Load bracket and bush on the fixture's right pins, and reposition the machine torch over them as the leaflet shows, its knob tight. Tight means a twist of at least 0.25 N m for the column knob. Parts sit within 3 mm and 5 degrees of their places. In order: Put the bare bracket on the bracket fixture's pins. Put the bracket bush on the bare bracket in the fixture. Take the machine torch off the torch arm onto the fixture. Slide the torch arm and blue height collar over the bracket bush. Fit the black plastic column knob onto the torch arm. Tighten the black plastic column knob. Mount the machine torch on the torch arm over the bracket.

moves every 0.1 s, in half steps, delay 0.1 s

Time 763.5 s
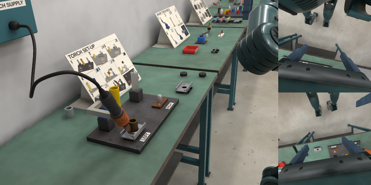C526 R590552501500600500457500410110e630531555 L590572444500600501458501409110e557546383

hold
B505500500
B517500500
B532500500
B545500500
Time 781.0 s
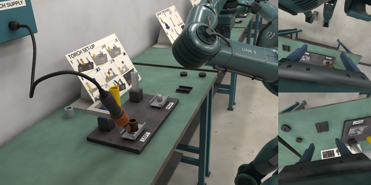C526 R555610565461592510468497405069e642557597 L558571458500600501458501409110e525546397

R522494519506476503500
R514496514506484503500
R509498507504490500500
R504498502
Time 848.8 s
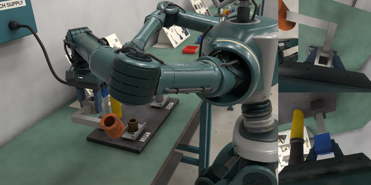C526 R450604481437571531455499411042e520548528 L453600431501600500410501544045e490550365

R513464495
R525470491
R544480487
R558486483
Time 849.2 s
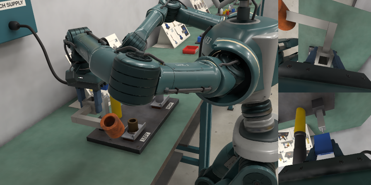C526 R454598479437571531455499411042e522544528 L453600431501600500410501544045e490550365

R567494482
R570498484
R565500498
R556500517
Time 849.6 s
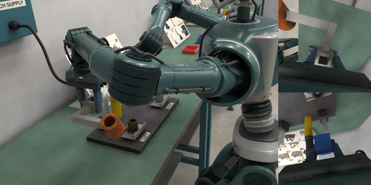C526 R470597476437571531455499411042e524539529 L453600430501600500410501544045e490550365

R548500540
R541500557
R536500569
R534498573
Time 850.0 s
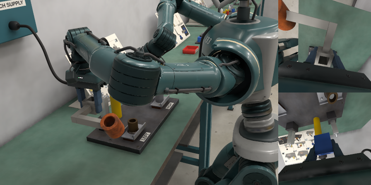C526 R478597485437571531455499411042e527537537 L453600431501600500410501544045e490550365

R534500573
R532502572
R529500574
R525500574
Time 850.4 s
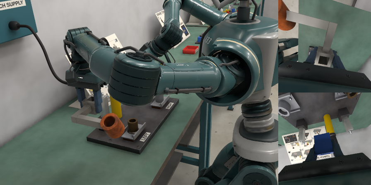C526 R485597501437571531455499411042e534536553 L453600431501600500410501544045e491550365

R515500574
R501500575
R487500573
R477500572
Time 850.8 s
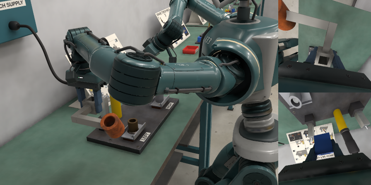C526 R487597517437571531455499411042e544537568 L453600431501600500410501544045e491550365

R471500573
R467500571
R470504561
R478508548
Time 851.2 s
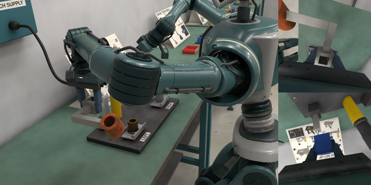C526 R481597533437571531455499411042e553542578 L453600431501600500410501544045e491550365

R486510531
R494512517
R497512508
R498510502
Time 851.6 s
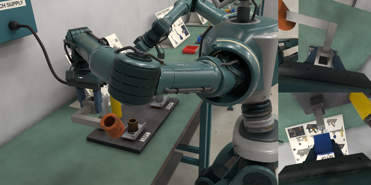C526 R478600539437571531455500411042e557545581 L453600431501600500410501544045e490550365

R500506498
hold
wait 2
R500500500
R500502500
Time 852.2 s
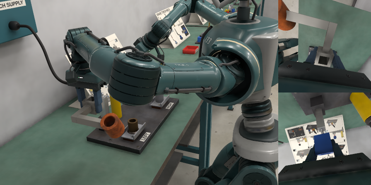C526 R478601539437571531455499411042e556546582 L453600431501600500410501544045e490550365

R500506500
R500510500
R500514500
R500516500
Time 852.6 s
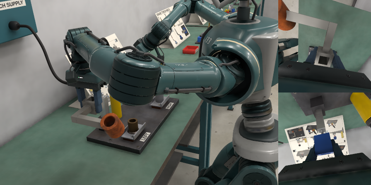C526 R478603539437571531455500411042e556547582 L453600431501600500410501544045e490550365

R500516500
R500516500
R500516500
R500514498
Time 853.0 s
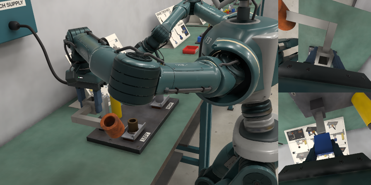C526 R478607539437571531455499411042e554548582 L453600431501600500410501544045e490550365

R500512498
R502510500
R500510500
R498510500
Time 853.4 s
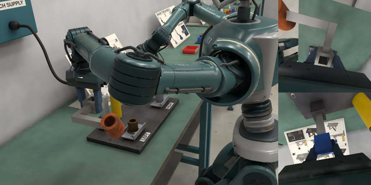C526 R478609539437571531455500411042e553550582 L453600430501600500410501544045e490550365

R498502500
hold
hold
R498504500
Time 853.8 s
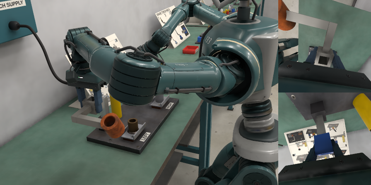C526 R478610539438572531455500411042e553550582 L453600431501600500410501544045e490550365

R498508500
R498514500
R500522500
R498530500
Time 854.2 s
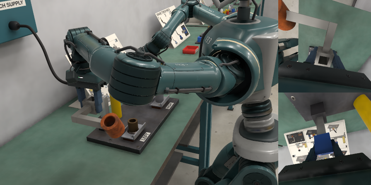C526 R478614539437571531455500411042e552552582 L453600431501600500410501544045e490550365

R498532500
R498534500
R498536500
R498534500e490512497
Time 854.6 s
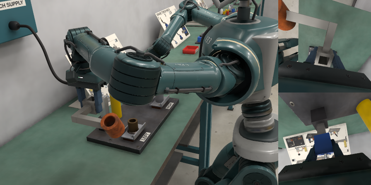C526 R478620539437571531455500411042e551555582 L453600431501600500410501544045e490550365

R498532500
R498530500
R498526500
R498520500
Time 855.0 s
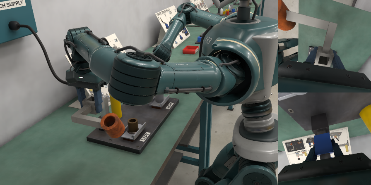C526 R478628539437571531455499411042e549559581 L453600431501600500410501544045e490550365

R498516502
R498510502
R498504502
hold
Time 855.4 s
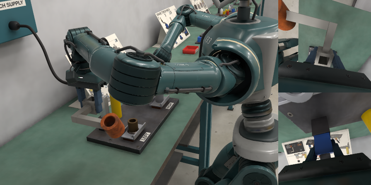C526 R478630539437571531455499411042e548561581 L453600430501600500410501544045e490550365

hold
R498504502500500500516
hold
hold
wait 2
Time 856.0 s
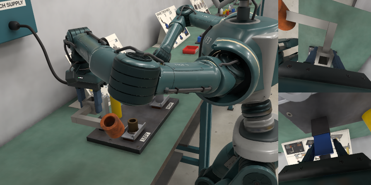C526 R478630539437571531455499411058e548561581 L453600431501600500410501544045e490550365

hold
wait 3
R506492497500500500503
R515482492500500500507
R527470489
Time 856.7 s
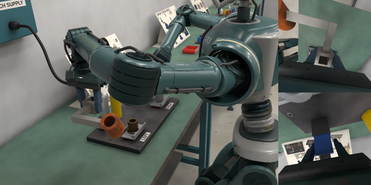C526 R478630539437571531455499411058e548561581 L453600431501600500410501544045e490550365

R536460486500498500506
R544452489500494500500
R547450498500490498508
R547454512500482496500
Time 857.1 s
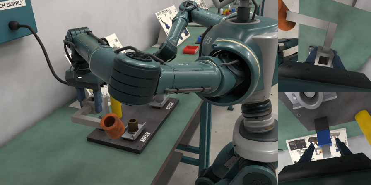C526 R487620536436571529458499409075e555554584 L453600430501600500410501544045e490550365

R541462525500474496508
R538470537499468494500
R537476543499466492507
R537476545501464494500
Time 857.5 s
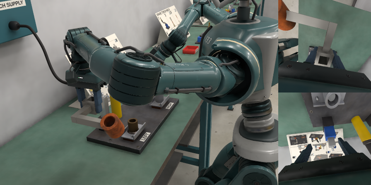C526 R495613541435574518474501403087e572552591 L453600431501600500410501544045e490550365

R539474543501462494508
R539474543499462494500
R537474545499464494506
R531478540501468494500
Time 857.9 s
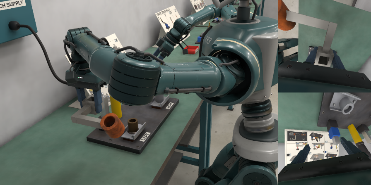C526 R503607550436577499502500400102e600558595 L453600430501600500410501544045e490550365

R526480533500472496500
R519486524500478496500
R512490516500486498500
R507494507
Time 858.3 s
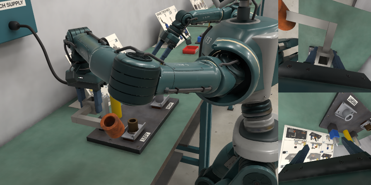C526 R510603558440579485524499403108e614565593 L453600431501600500410501544045e490550365

hold
hold
hold
L505498507
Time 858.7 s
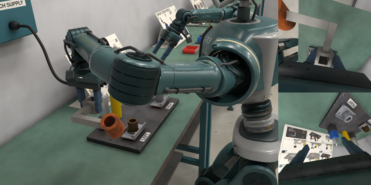C526 R510602558440579484525499403108e614565593 L453600431501600500410501544045e490550365

L514496516
L524496531
L531496544
L540498555
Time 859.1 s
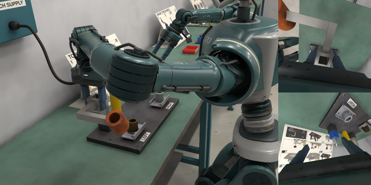C526 R510602558440579484525500403108e614565593 L458599437501600500410501544045e489548368

L547500562e484472536
L553498565e483468542
L553496563e483470544
L551498565e482470550
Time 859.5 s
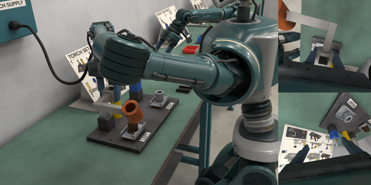C526 R510602558440579484525500403108e614565593 L469599451501600500410501544045e485542377

L548498568e483468558
L546496570e482470564
L542496570e484474569
L538496573e485476571
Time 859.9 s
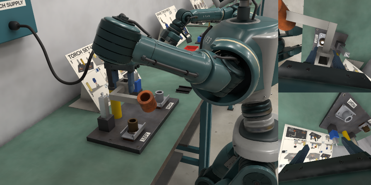C526 R510602558440579484525500403108e614565593 L478599464501600500410501544045e482537387

L535498575e489478575
L533500575e493480578
L533502575e497484578
R500500500 L534500573e499488578
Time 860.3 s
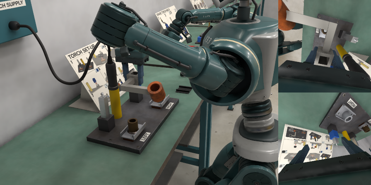C526 R510602558440579484525500403108e614565593 L486600480501600500410501544045e480533404

L533498575e503490579
L530498572e507492575
L526498572e509498574
L517498573e511502574
